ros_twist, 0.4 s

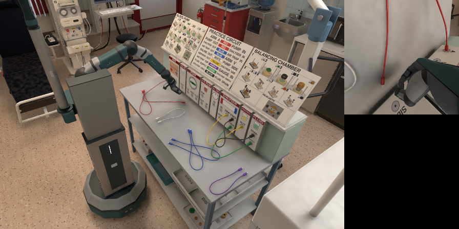R -35 -681 923, -63 -49 -60, 76 -24 -60, 0, tips 18 38 105, 20 48 106, 7 46 63. Base. Camera -1289 194 1978, 65 -41 -64, -53 -85 0

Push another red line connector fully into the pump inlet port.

twist: {linear: {x: 0.000, y: 0.007, z: 0.000}, angular: {x: -0.03, y: -0.06, z: -0.08}}
gripper: {position: 0.000}
thumb: {thumb_x: 0.002, thumb_y: 0.014, thumb_z: -0.006}
index: {index_x: 0.001, index_y: -0.006, index_z: -0.003}
middle: {middle_x: 0.000, middle_y: 0.000, middle_z: 0.000}
cmd_vel: {linear: {x: 0.000, y: 0.000}, angular: {z: 0.000}}
